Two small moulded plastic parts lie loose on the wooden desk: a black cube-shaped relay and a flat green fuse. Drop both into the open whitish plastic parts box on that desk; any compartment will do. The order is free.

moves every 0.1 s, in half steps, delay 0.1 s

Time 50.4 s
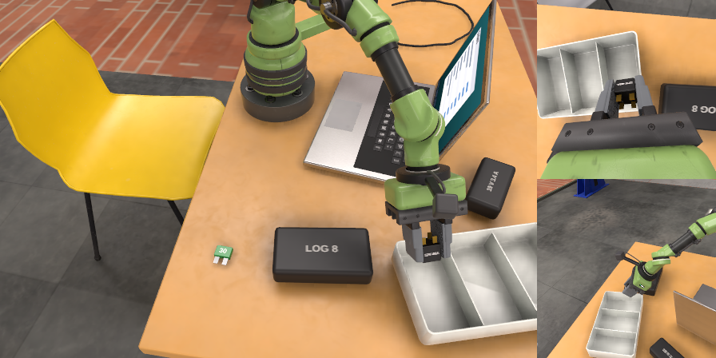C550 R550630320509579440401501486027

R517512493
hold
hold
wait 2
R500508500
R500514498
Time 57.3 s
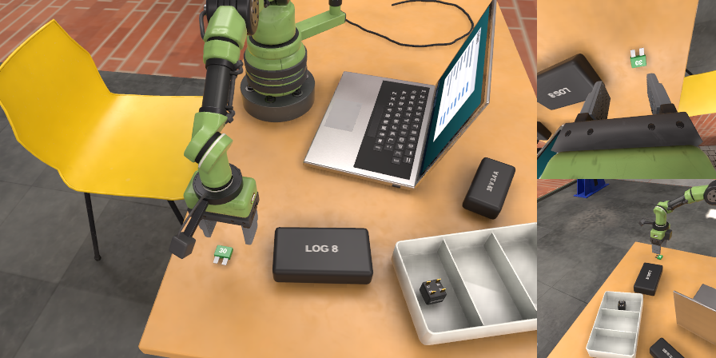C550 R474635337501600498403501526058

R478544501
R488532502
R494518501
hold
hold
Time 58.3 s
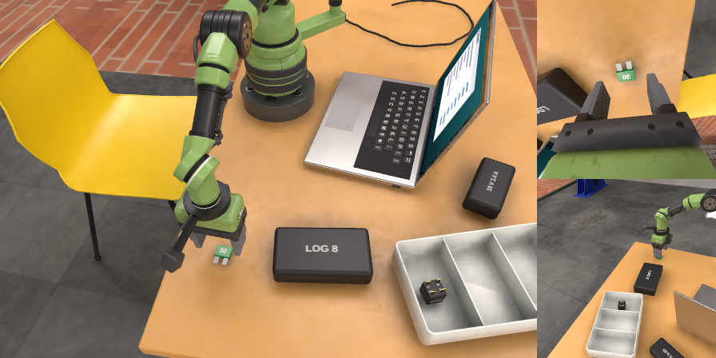C550 R469644338500600500403501526055

R498522500
R500524500500498500496
R500524500500498500500
R500524500
R500522500
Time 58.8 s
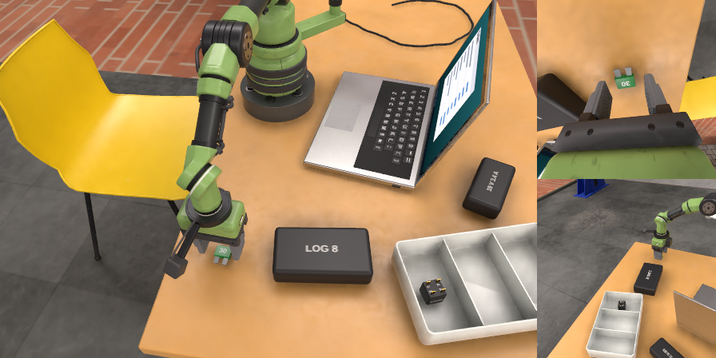C550 R469649338500600500403500525051

R500518498
R500512498
hold
hold
hold
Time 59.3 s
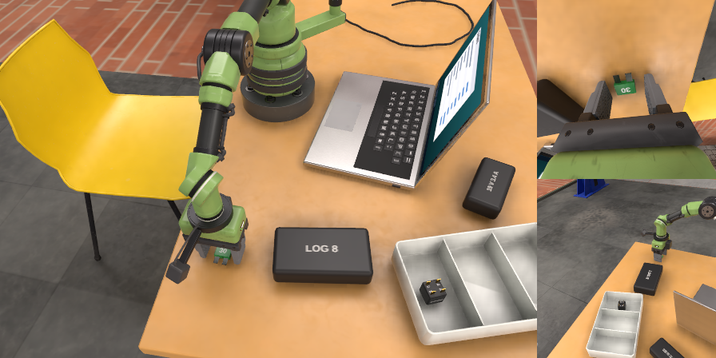C550 R469651338500600500403500525051

hold
R502502500500500500494
R502504500
hold
R502502500500500500494
hold
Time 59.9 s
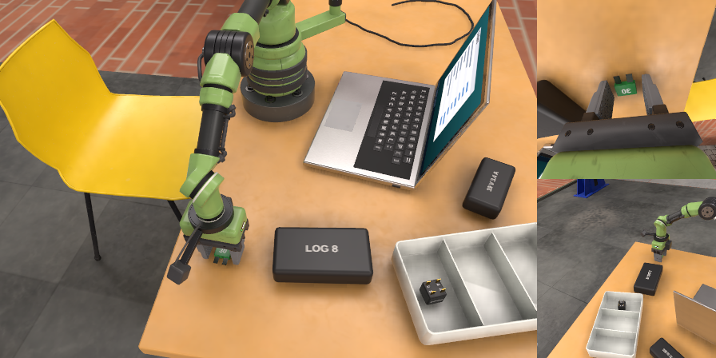C550 R469652338500600500403500525039

R500500500500500500494
hold
R500500500500500500494
hold
R500500500500500500494
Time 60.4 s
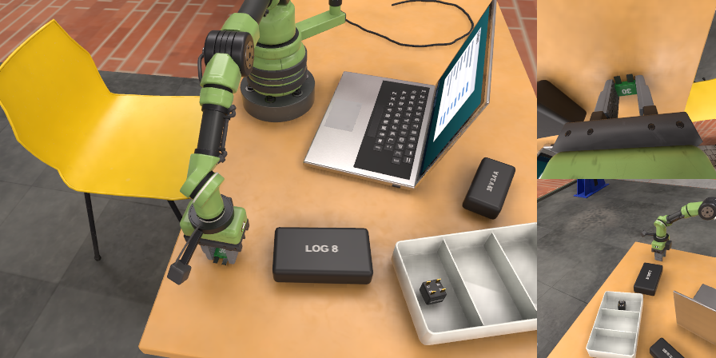C550 R469652338500600500403500525029

hold
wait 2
R502486500
R504470501
R508454501
R514446502
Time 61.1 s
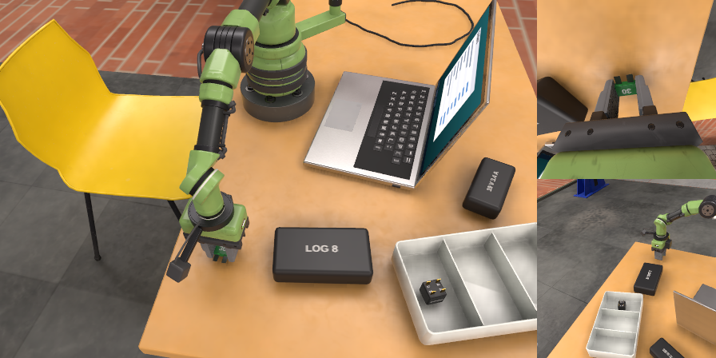C550 R470649338500600500403500525028

R524442500498498500500
R532440499496496501500
R544440496492494501500
R554442494488492500500
R563446489484492500500
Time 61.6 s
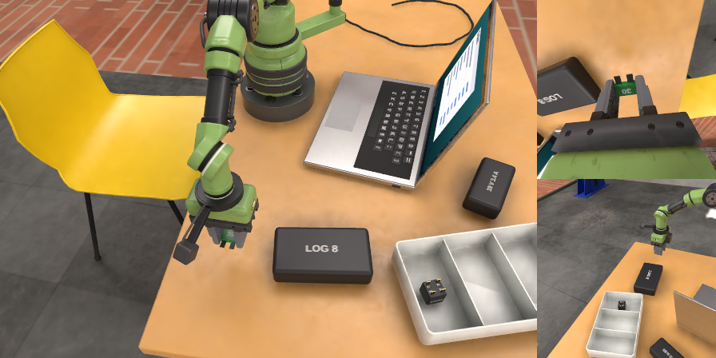C550 R475637337499600497403500523028

R571450486482490501500
R580454482482490501500
R586458481480488501500
R592464480478488499500
R596470480478486499500
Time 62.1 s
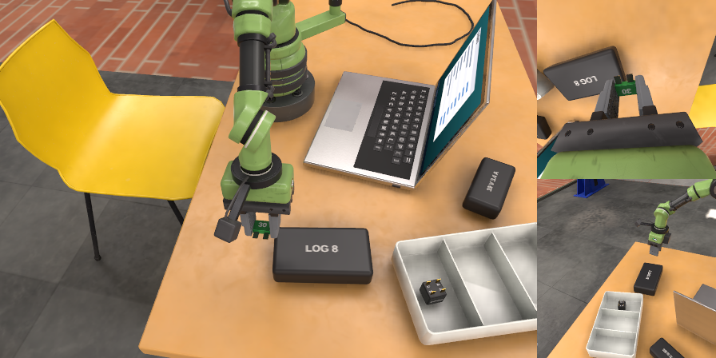C550 R490628334499599484401502515028

R598476481476486500500
R601482483476486500500
R602486481476486500500
R600492479476486500500
R598496477476486500500
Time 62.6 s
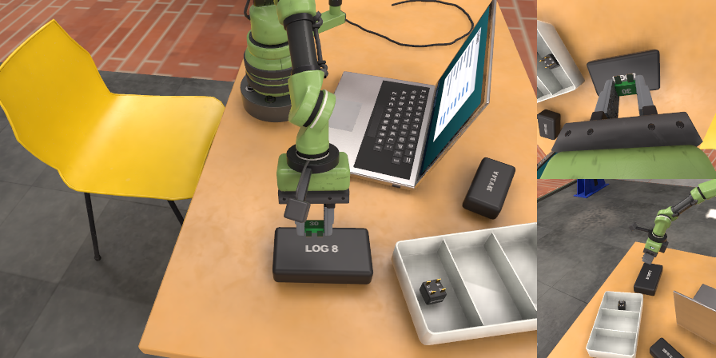C550 R510624330501595468400503506028

R596500480476486500500
R594502482476486500500
R592504482476486500500
R590508481478486499500
R586512481478488501500
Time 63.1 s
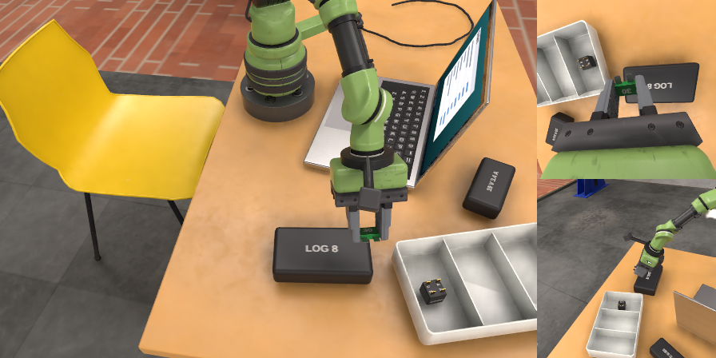C550 R531624326505587452400502495028

R583518484480488501500
R577522485482490501500
R569526486484490500500
R561528487486492500500
R553528488488494500500
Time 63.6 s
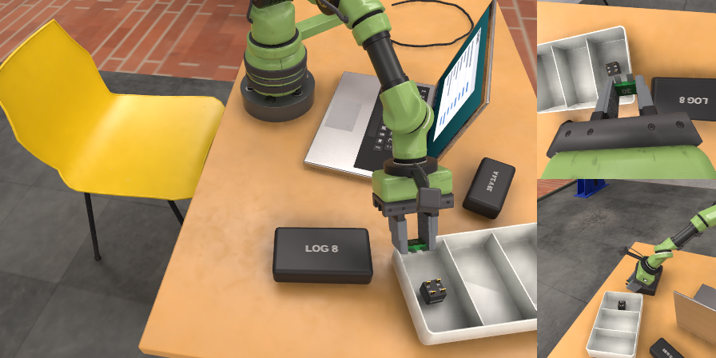C550 R545628323507582443401501488028

R543528490492496499500
R529520494
hold
R506504499
hold
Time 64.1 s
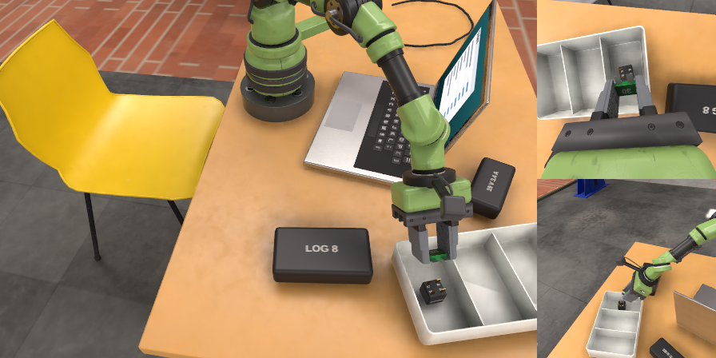C550 R552632321509579439401500486028

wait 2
R500506500
R500512500
R502520502
R502524502
R503526504500498500500
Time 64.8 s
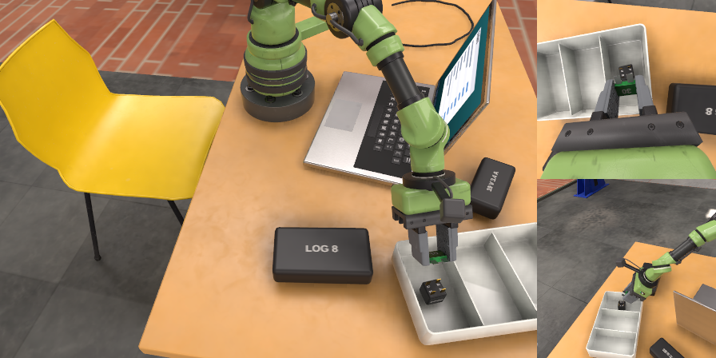C550 R552634321509579439401500486028

R501528504
R502528502
R500530502
R500526502
R500522502
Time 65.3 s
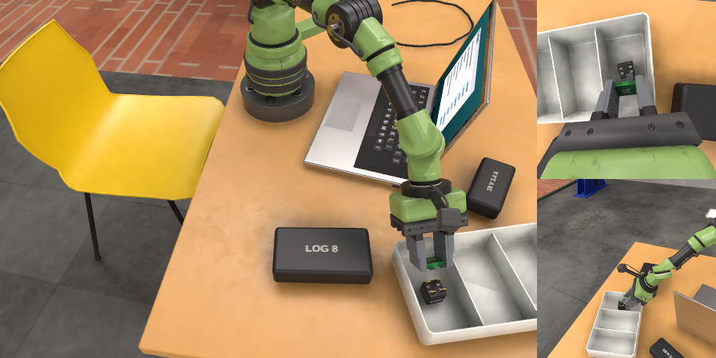C550 R552640322509579439401500485028

hold
R500508500
hold
hold
hold
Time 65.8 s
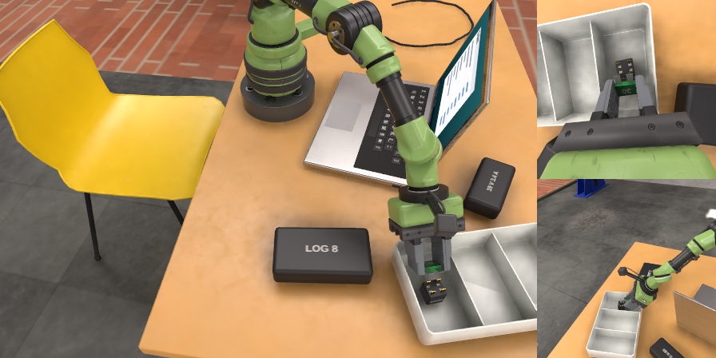C550 R552642322509579439401500485028

R500500500500500500515
R500500500500500500511
hold
hold
hold
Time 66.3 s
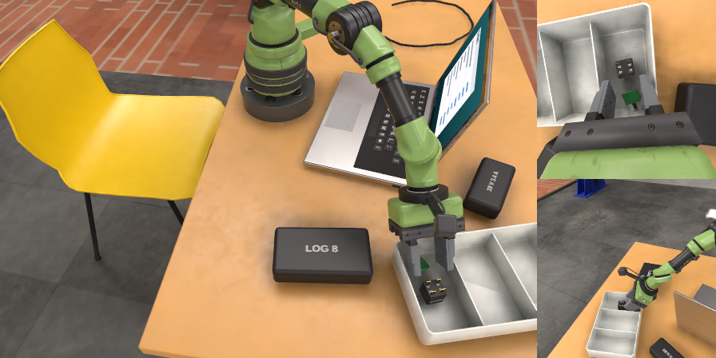C550 R552642322509579439401500485039

hold
hold
hold
R500488500
R498476502
R498462502
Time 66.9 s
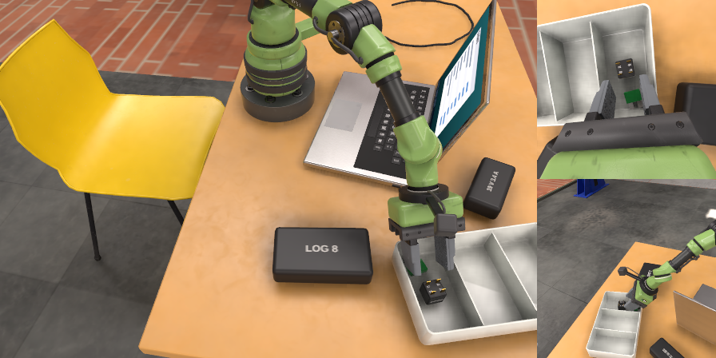C550 R552642322509579439401500485039

R496454503
R492446503502500500500
R489442506506500501500
R485438508510500502500
R481438511512502502513
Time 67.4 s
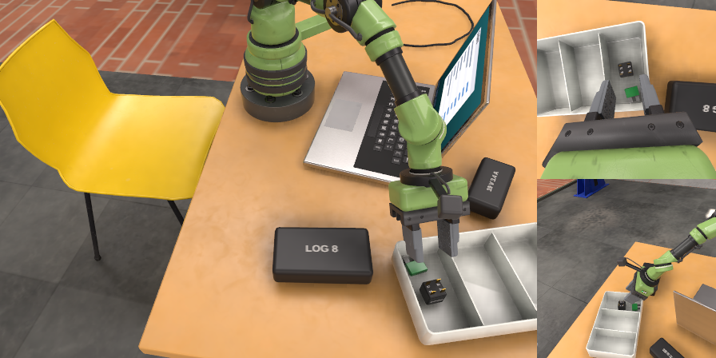C550 R551632323509580440401500485039

R475436512514502502500
R474438514516500502519
R472440516518500501500
R474444516519500503514
R474450514517500504500
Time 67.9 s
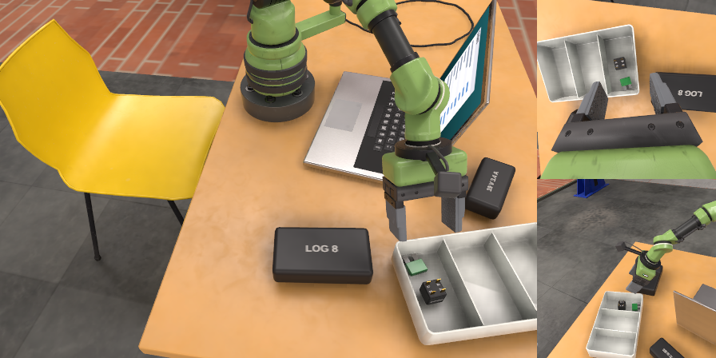C550 R545618326508586450401501486080

R474454514514500502514
R476462514514500502500
R477468511512500502500
R483480509
hold
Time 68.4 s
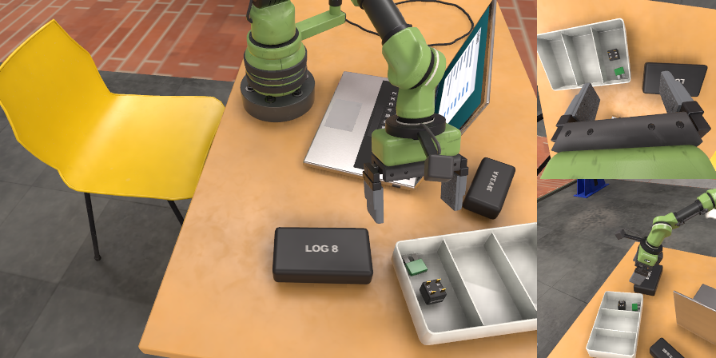C550 R541611328506591458401500486094

R496496503
hold
hold
hold
hold
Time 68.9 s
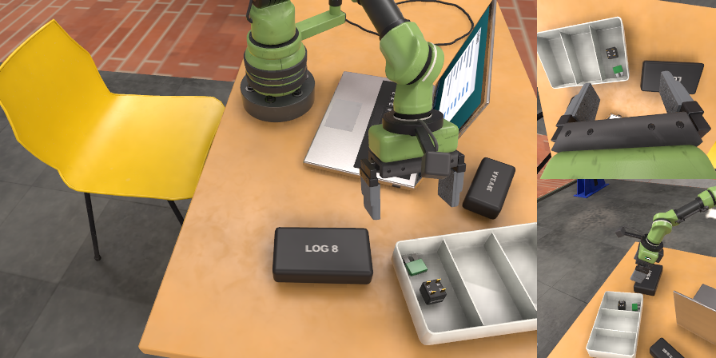C550 R540610328506591459401500486094

hold
hold
hold
hold
hold
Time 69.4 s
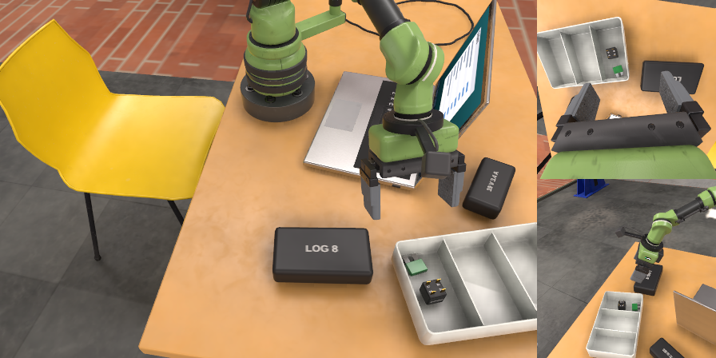C550 R540610328506591459401500486094

done
